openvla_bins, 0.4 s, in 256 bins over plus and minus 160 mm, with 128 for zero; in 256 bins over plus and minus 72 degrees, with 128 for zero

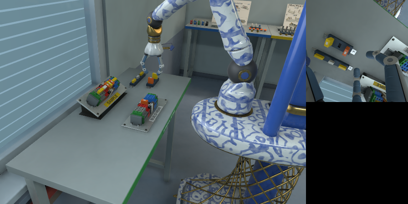R 3 -161 1182, -2 85 52, -33 49 -81, 108, tips 0 -118 121, 30 17 147, -30 16 147. Base. Camera 551, 4 -87 -49

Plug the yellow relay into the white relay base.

138 100 197 125 128 129 193 128 128 128 128 128 128 128 128 128 128 128 128
